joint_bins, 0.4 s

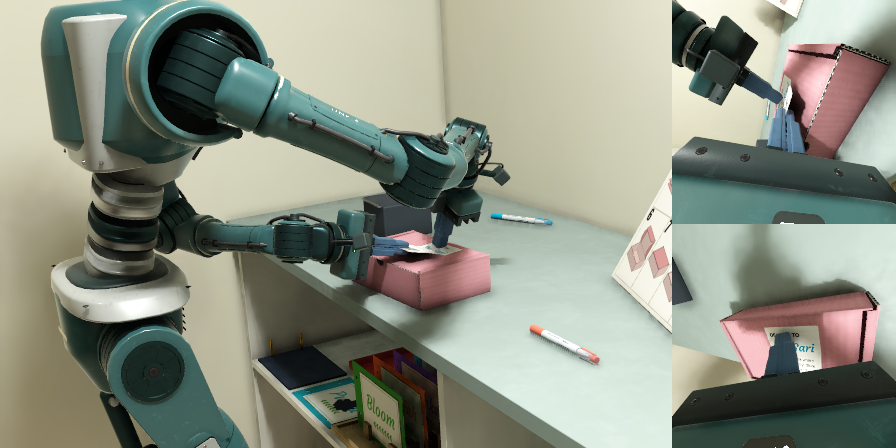R joints 58 15 -67 67 75 -73 40, 526 4 882, -2 42 -91, 5 -90 -42, 0. L joints 11 8 -66 98 -60 -73 -10, 438 -6 888, 96 6 -26, -26 -2 -97, 0. Torso joints 464. Base. Camera -320 -1356 1338, 42 87 -25, 89 -45 -8

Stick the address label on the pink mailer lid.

128 128 128 127 128 129 127 0 128 128 128 129 128 127 127 21 128 128 128 128
